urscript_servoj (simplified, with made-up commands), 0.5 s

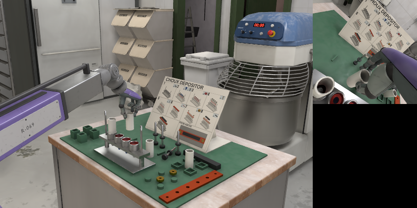R joints -22 97 186 -15 -63 25, 773 264 1093, -1 0 -100, 100 -1 -1, 27, tips 15 24 122, 24 66 123, 6 67 123, -8 28 64, -17 31 56. Torso joints 712. Base. Camera -36 -784 1550, 65 70 -30, 74 -68 0
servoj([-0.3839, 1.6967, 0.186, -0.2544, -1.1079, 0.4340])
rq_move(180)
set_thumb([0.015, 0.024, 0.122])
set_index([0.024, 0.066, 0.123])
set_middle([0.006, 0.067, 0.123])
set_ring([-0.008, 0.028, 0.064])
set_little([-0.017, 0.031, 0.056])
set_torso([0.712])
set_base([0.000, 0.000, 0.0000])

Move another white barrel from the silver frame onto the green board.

servoj([-0.3266, 1.6053, 0.238, -0.2327, -1.0013, 0.3973])
rq_move(220)
set_thumb([0.016, 0.038, 0.118])
set_index([0.023, 0.059, 0.121])
set_middle([0.006, 0.061, 0.121])
set_little([-0.017, 0.031, 0.058])
